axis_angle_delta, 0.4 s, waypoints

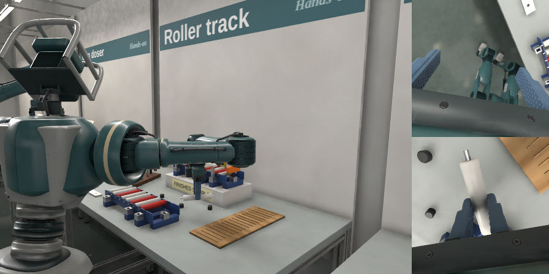R 397 -306 94, 0 0 -100, -87 -49 0, 21. L 362 361 338, 0 -1 -100, 29 -96 1, 110. Base. Camera -658 -664 468, 95 29 -13, 29 -96 1

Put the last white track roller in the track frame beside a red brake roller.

right position: -5.8 10.9 1.0; rotation: 0.01 0.01 1.00 25.4; gripper: 0.0
left position: 0.0 0.0 0.0
base: 0.0 0.0 0.0
